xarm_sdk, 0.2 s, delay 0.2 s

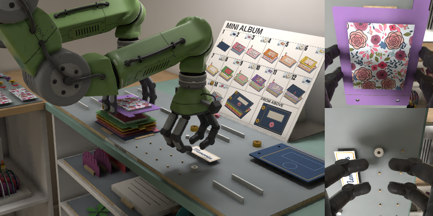R 384 -203 858, 0 0 -100, -100 1 0, 24, tips 18 -20 131, 18 20 130, -18 19 130, -18 -19 131. L 401 82 884, -1 -4 -100, -100 1 1, 104, tips 18 61 147, 18 -59 147, -18 -59 147, -18 60 147. Base. Camera -225 -936 1277, 55 77 -32, 81 -58 1
right.set_servo_cartesian([383.9, -203.5, 857.6, 180.0, 0.1, -90.7])
right.set_gripper_position(159)
right.move_thumb(18.5, -19.7, 130.9)
right.move_index(18.4, 19.9, 130.3)
right.move_middle(-18.4, 19.4, 130.5)
right.move_ring(-18.4, -19.4, 130.7)
left.set_servo_cartesian([401.1, 82.2, 883.7, 179.3, -2.1, -90.5])
left.set_gripper_position(703)
left.move_thumb(18.4, 61.1, 147.5)
left.move_index(18.4, -59.1, 147.3)
left.move_middle(-18.4, -59.1, 147.4)
left.move_ring(-18.4, 60.2, 146.8)
base.move(0.0, 0.0, 0.0)

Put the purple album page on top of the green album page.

right.set_servo_cartesian([384.1, -203.4, 857.6, 180.0, 0.0, -90.7])
right.move_index(18.4, 20.0, 130.2)
right.move_middle(-18.4, 19.5, 130.4)
right.move_ring(-18.4, -19.5, 130.6)
left.set_servo_cartesian([402.0, 101.5, 881.4, 179.1, -2.2, -90.5])
left.set_gripper_position(602)
left.move_thumb(18.4, 50.5, 148.8)
left.move_index(18.4, -40.6, 149.1)
left.move_middle(-18.4, -41.9, 149.3)
left.move_ring(-18.4, 39.1, 148.3)
